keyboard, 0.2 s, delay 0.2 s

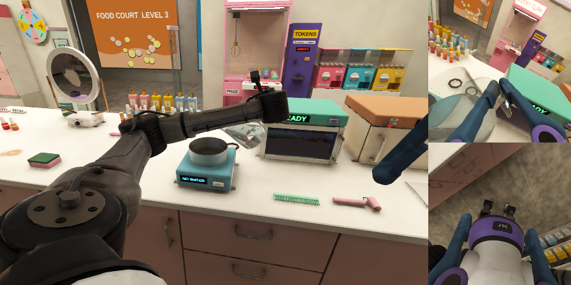R 186 104 103, 0 100 0, 57 0 -82, 100. L 149 199 685, 3 22 98, 78 -62 11, 1. Camera 473, 0 46 89, 100 0 0

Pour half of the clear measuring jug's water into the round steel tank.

L> x1
